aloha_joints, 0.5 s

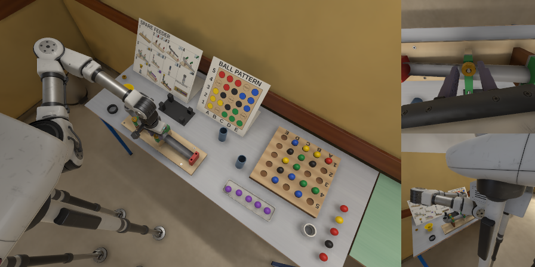R joints -41 104 104 141 92 71 84, 512 -136 882, 0 0 -100, 5 100 0, 36. Torso joints 667. Base. Camera 176 -497 1770, 42 18 -89, 37 -93 -1
[-0.714, 1.811, 1.810, 2.460, 1.601, 1.236, 1.474, 0.33, 0.667, 0.000, 0.000, 0.000]

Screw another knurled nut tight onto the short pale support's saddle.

[-0.719, 1.793, 1.804, 2.460, 1.609, 1.251, 0.410, 0.33, 0.668, 0.000, 0.000, 0.000]
